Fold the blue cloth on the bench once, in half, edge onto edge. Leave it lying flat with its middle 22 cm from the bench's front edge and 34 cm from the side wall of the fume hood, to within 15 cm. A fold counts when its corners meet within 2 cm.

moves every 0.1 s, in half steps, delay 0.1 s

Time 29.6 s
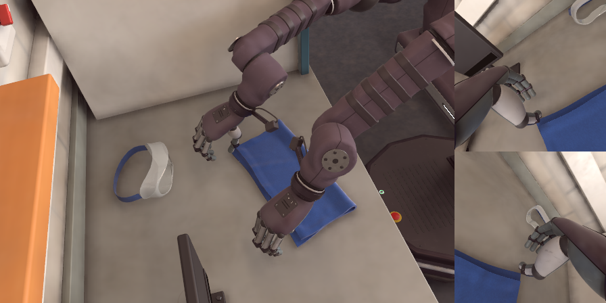C549 R471703419486598513406491466034t515518640i521566641m504566640r487567636l473569621e566647489 L502704359497600499590503544033t515482640i521434641m504434641r488434636l473431621e605609403

R506446506495502510500 L504444504498502504500
R515448509495502510500e517434517 L513446509498504504500
R521452513494502508500 L519448511496504506500
R525456517494502508500 L525454515
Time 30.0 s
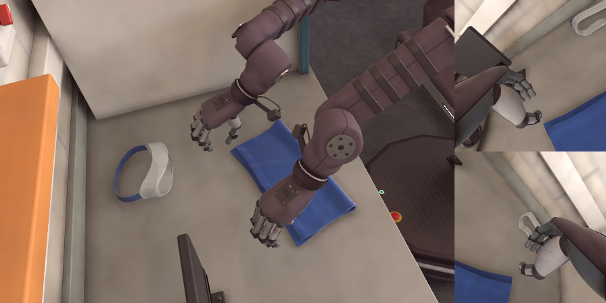C549 R471693420480597510407484467034t515518640i521566641m504566640r487567636l473569621e568639491 L502694360494600497590507542033t515482640i521434641m504434641r488434636l473431621e609606403

R529462516494502508500 L527460515498502504500
R527466517496502508500 L527466515498502504500e534480502
R527470515496502506500 L525470515498502504500
R525476513496500504500 L523474515
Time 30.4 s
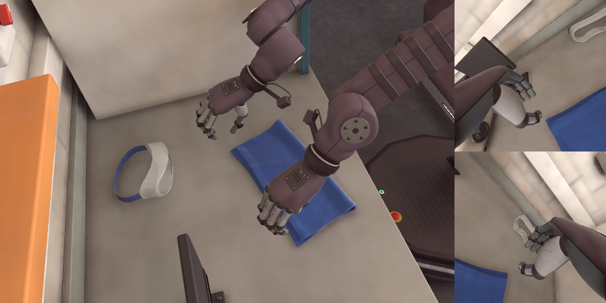C549 R475687422475597507407478469034t515518640i521566641m504566640r487567636l473569621e572626495 L506687362491599496591510541033t515482640i521434641m504434641r488434636l473431621e616600404

R521480513496500504500 L519478513498502502500
R513486509 L513486509
R508492506
hold
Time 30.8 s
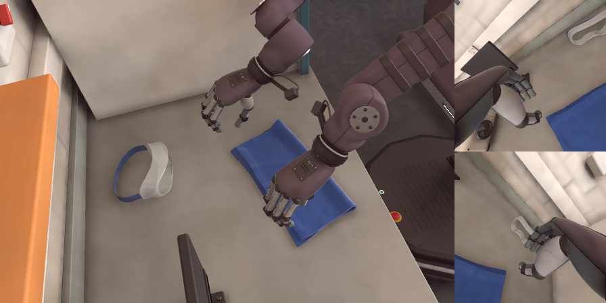C549 R478684424473596506408476470034t515518640i521566641m504566640r487567636l473569621e576620498 L509684363489599495591512540033t515482640i521434641m504434641r488434636l473431621e620597405

hold
hold
R504506502502500498500 L504506504
R504516504502498494500 L504516504502500498500
R504528504504498492500 L504528504502500496500
